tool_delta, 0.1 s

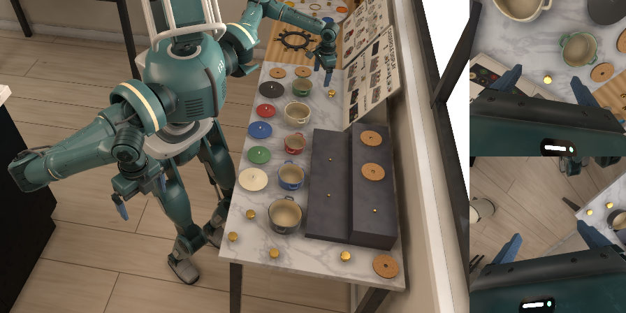R -226 866 611, 0 100 0, 68 0 73, 110. L 373 1077 1401, 0 100 0, -25 0 97, 98. Base. Camera 1216, 1 75 66, 100 -1 0

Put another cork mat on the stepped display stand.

L494544503500500494500 B500500500
